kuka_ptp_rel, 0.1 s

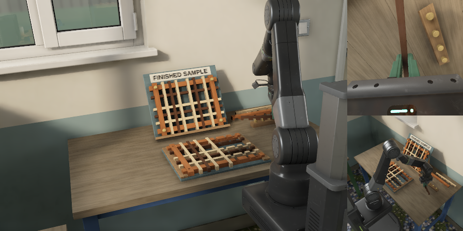R joints 17 36 88 0 55 -84, 501 -207 876, 0 -1 -100, 92 -39 0, 11. Torso joints 389. Base. Camera -788 621 1481, 90 -25 -36, -29 -95 -6

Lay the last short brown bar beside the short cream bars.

PTP_REL {A1 -2.94, A2 -1.82, A3 3.26, A4 -0.27, A5 -1.69, A6 -5.86}
GRIP(0.3)
